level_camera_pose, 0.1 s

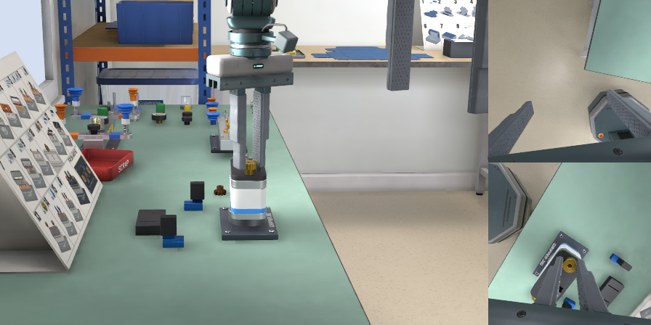R 11 313 1202, 0 100 0, -88 0 -48, 24. L 200 132 804, 0 100 0, -40 0 92, 128. Base. Camera 439, 0 26 97, 100 -1 0
R503578550500600500412500452024 L550533451500600500460500592128 B500500500

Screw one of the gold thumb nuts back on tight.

R503578551500600500412500452038
